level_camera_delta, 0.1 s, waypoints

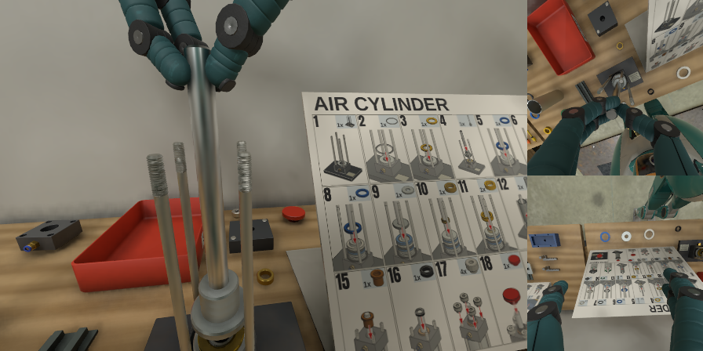R 358 -115 164, 0 100 0, -99 0 -15, 126, tips 0 -75 146, 12 74 147, -12 74 147. L -33 -28 130, -8 100 3, 92 9 -38, 0, tips 0 10 144, 12 -1 145, -12 -11 146. Base. Head -9 17. Camera 241, 0 30 96, 100 0 0

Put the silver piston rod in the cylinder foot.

R500500500 L500512500498500500500t500481489i500498501m500527483 B500500500 E495500
